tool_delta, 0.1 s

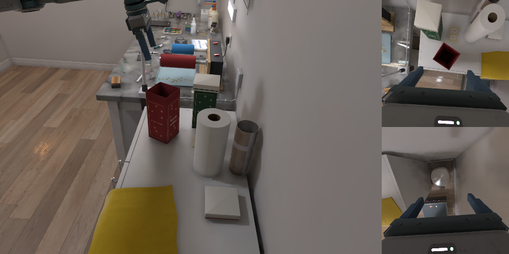R 52 462 -16, 0 100 0, -5 0 -100, 110. L -126 311 849, 26 97 2, -1 2 -100, 110. Camera 687, 3 60 80, 100 -5 0

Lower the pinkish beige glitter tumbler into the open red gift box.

R500500500 L524489533502507497500
